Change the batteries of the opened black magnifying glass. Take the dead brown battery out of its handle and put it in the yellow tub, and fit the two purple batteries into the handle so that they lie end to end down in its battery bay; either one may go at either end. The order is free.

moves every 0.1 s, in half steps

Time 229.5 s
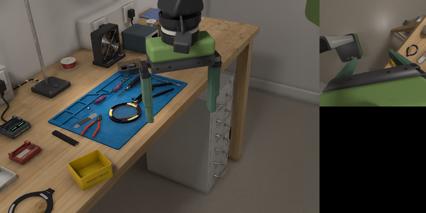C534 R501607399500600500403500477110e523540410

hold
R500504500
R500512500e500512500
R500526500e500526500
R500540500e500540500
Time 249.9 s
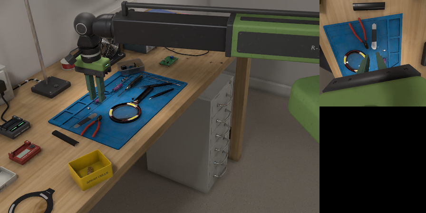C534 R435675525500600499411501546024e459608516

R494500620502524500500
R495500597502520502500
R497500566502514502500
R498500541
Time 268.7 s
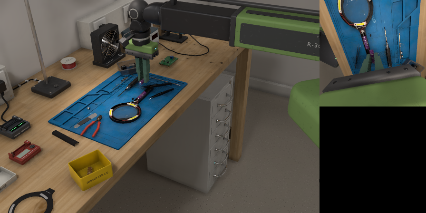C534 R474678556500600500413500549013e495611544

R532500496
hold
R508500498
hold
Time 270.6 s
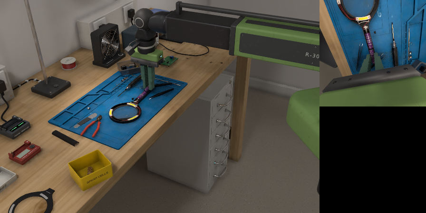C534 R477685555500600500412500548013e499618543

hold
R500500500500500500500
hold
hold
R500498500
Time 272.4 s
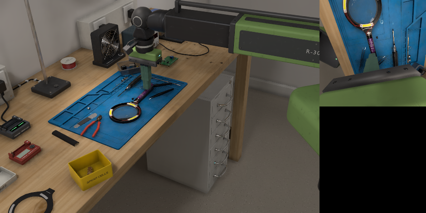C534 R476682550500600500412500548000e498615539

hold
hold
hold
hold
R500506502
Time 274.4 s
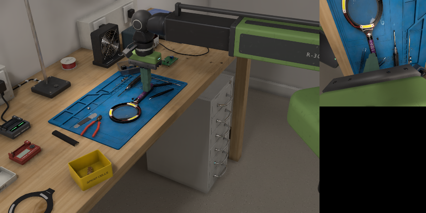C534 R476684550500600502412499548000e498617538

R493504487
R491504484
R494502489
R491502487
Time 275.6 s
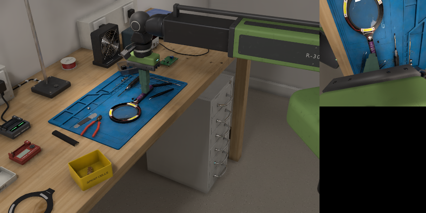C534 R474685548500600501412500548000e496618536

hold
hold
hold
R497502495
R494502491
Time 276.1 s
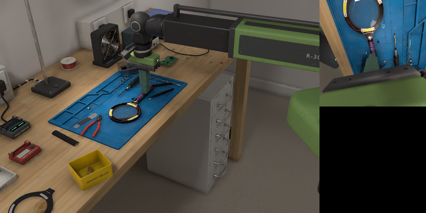C534 R474685548500600501412499548000e496618536

R494502489
R493502487
R493502487
hold
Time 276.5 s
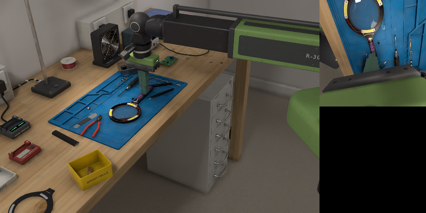C534 R474685547500600501412500548000e496618535

hold
R496496493
R497484495e498484498
R498466498e498466500
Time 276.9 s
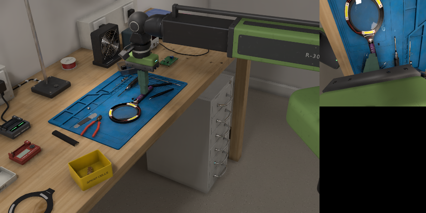C534 R473684546500600500412500548000e496617535

R500446500e498452500
R500432500e500444500
R500428500e500442500
R500430500e500442500
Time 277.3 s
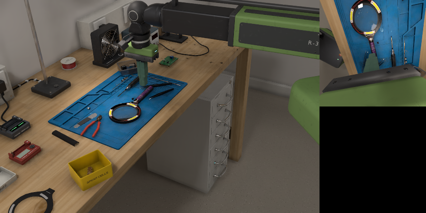C534 R473674546500600500412500548000e496608535

R500440502e500442500
R500458502e500458500
hold
hold
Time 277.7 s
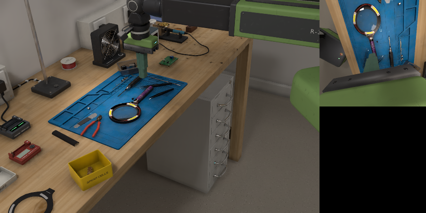C534 R473668546500600500412500548000e496601535

hold
R500500500500500500540
R500500500500500500540
R500500500500500500540
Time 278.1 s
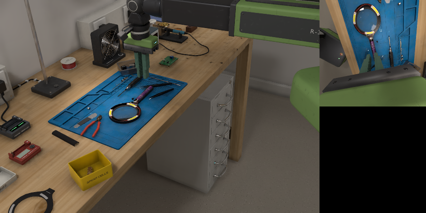C534 R473668546500600500412500548020e496601535

R500500500500500500540
R500500500500500500540
R500500500500500500538
hold
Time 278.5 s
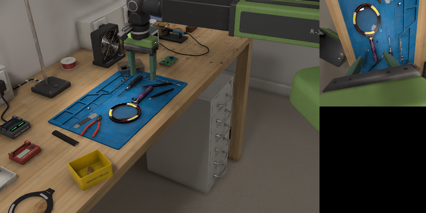C534 R473668546500600500412500548078e496601535

hold
hold
hold
hold
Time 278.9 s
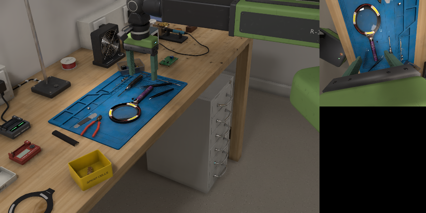C534 R473668546500600500412500548080e496601535

hold
hold
hold
hold
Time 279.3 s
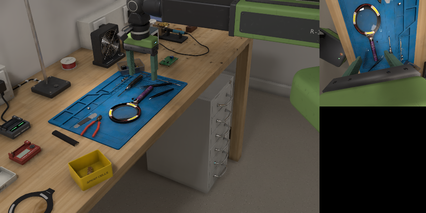C534 R473668546500600500412500548080e496601535

done
